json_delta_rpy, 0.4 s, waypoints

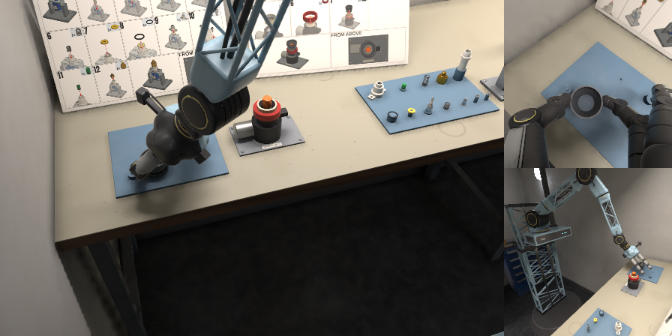R 760 394 45, 49 36 -79, 62 -79 3, 51, tips 0 -41 176, 30 113 166, 0 33 177, -30 113 166. Base. Camera 87 403 693, 66 -21 -73, -30 -95 0

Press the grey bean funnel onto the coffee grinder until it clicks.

{"arm": {"position": {"x": -0.4, "y": 0.0, "z": 6.3}, "rotation": {"roll": -0.2, "pitch": 0.1, "yaw": -0.8}, "grip": 0.24, "thumb": {"thumb_x": 0.0, "thumb_y": 19.1, "thumb_z": -4.5}, "index": {"index_x": 0.0, "index_y": -9.1, "index_z": 6.3}, "middle": {"middle_x": 0.0, "middle_y": -30.0, "middle_z": -10.0}, "ring": {"ring_x": 0.0, "ring_y": -12.9, "ring_z": 8.4}}, "base": {"forward": 0.1, "left": 0.0, "turn_left": 0.0}}
